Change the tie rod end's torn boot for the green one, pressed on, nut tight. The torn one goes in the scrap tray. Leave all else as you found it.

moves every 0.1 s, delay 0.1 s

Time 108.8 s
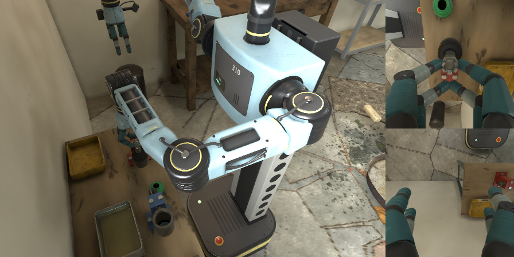C546 R433610467500600500540500408112t519434631i519566631m481566631r481434631e495559512 L453653385500600500414500449018t519517630i519483631m481494627r481506627e499606324

L496500495500457500500
L497500494500457500500
L498499494500457500500
L499499493500457500500
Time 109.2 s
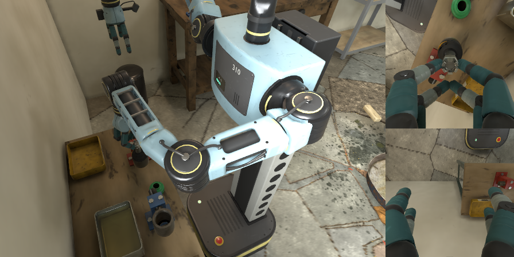C546 R433610467500600500540500408112t519434631i519566631m481566631r481434631e495559512 L451654383501600500448500415018t519518631i519483631m481494627r481506627e499607324

L499499493499457500500t500490497i500516494m500503499r500497499
L500499493499458500500
L500499494500462500500
L501499494500467501500t500491497i500515494m500503499r500498499
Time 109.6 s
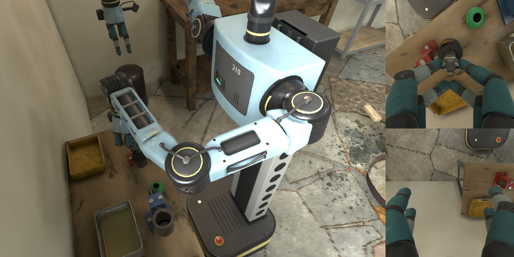C546 R433610467500600500540500408112t519434631i519566631m481566631r481434631e495559512 L450654381501600500493500400018t519518631i519483631m481493627r481506627e500608324

L501499495500474501500
L501500496500481500500i500514494m500502499
L501500498500488500500r500498499
Lt500492497i500514495m500501499
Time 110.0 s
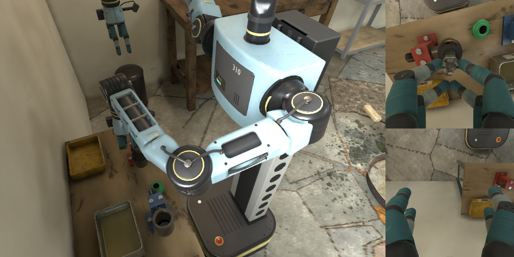C546 R433610467500600500540500408112t519434631i519566631m481566631r481434631e495559512 L450653380500600500520500402018t519518631i519483631m481493627r481507628e500609323

L501499499
hold
Lt500489497i500516494m500504498r500496498
Lt500488496i500518492m500506497r500494497
